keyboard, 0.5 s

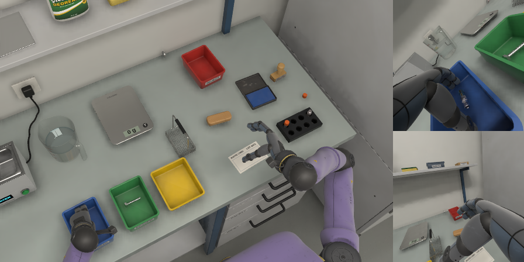R 193 1085 569, -73 63 26, 24 -11 96, 83, tips 17 -11 104, 26 92 107, 7 92 107. L -296 1354 401, 0 100 -1, 49 -1 -87, 81, tips 17 8 105, 26 -88 106, 7 -88 106. Camera 1393, 3 87 49, 100 -4 0

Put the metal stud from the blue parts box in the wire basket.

L> f10
